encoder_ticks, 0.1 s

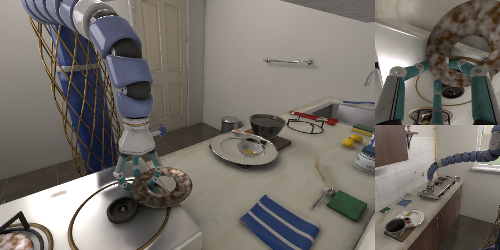R joints 90 28 -30 -4 -13 -23 30, 603 -742 113, -5 -9 -99, 55 -83 5, 48, tips 0 -28 147, 31 18 147, -27 15 146. Torso joints 787. Camera 804 -1094 433, -16 91 -39, 98 17 -1
3076,2365,1708,1999,1904,1784,2394,48,0,-28,147,31,18,147,-27,15,146,787

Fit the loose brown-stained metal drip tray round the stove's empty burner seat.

3075,2365,1708,1999,1903,1784,2394,18,0,-18,143,12,7,140,-9,5,140,787
